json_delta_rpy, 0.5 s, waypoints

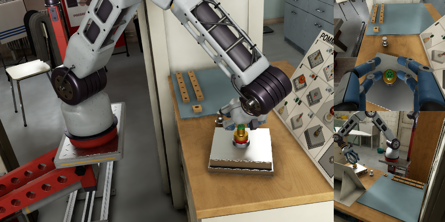R 732 -185 119, -1 72 -69, 100 1 0, 36, tips 18 -26 146, 18 26 146, -18 25 146, -18 -25 146. Base. Camera 519 -952 600, 2 87 -48, 99 -8 -11

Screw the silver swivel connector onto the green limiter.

{"arm": {"position": {"x": 0.0, "y": 0.0, "z": 8.6}, "grip": 0.27, "thumb": {"thumb_x": 0.0, "thumb_y": 1.0, "thumb_z": 0.0}, "index": {"index_x": 0.0, "index_y": -1.0, "index_z": 0.0}, "middle": {"middle_x": 0.0, "middle_y": -0.2, "middle_z": -0.1}, "ring": {"ring_x": 0.0, "ring_y": 0.2, "ring_z": -0.1}}, "base": {"forward": 0.0, "left": 0.1, "turn_left": 0.0}}
